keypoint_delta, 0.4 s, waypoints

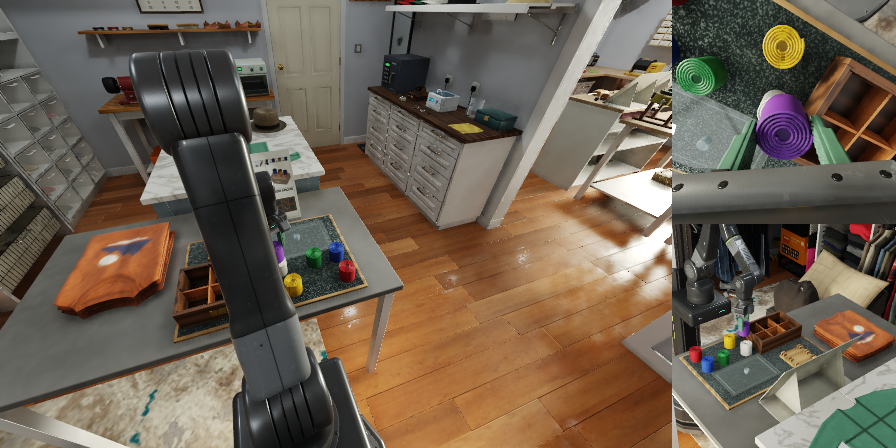R -194 573 558, 0 100 0, -63 1 -78, 55. Base. Camera 728, 0 65 76, 100 0 0

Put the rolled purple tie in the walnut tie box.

R418504499480501498515500499 B500500500
